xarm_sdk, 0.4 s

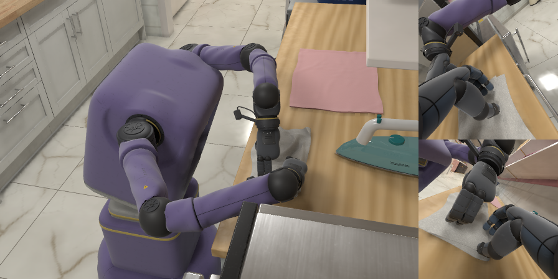R 581 -282 934, -1 36 -93, 19 92 35, 28, tips 17 18 106, 26 62 107, 7 62 107. L 506 -244 927, 0 6 -100, -27 96 6, 29, tips 17 -18 106, 26 -63 107, 7 -63 107. Camera 656 -1144 1730, -25 76 -61, 96 27 -6
right.set_servo_cartesian([580.7, -281.9, 934.0, 159.4, -4.6, 169.7])
right.set_gripper_position(289)
right.move_thumb(16.9, 18.4, 105.8)
right.move_index(26.3, 62.0, 106.6)
right.move_middle(7.2, 62.0, 106.6)
left.set_servo_cartesian([505.6, -244.0, 927.2, 176.7, 0.9, -164.6])
left.set_gripper_position(303)
left.move_thumb(16.9, -17.9, 105.8)
left.move_index(26.3, -63.0, 106.6)
left.move_middle(7.2, -63.0, 106.6)

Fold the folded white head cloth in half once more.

right.set_servo_cartesian([580.9, -282.6, 928.6, 159.4, -4.6, 169.7])
right.set_gripper_position(283)
right.move_thumb(16.3, 17.7, 105.8)
right.move_index(26.3, 62.1, 106.5)
right.move_middle(7.2, 62.1, 106.5)
left.set_servo_cartesian([505.0, -243.8, 922.6, 176.8, 0.9, -164.5])
left.set_gripper_position(299)
left.move_thumb(17.1, -17.9, 105.8)
left.move_index(26.3, -62.6, 106.7)
left.move_middle(7.2, -62.6, 106.7)
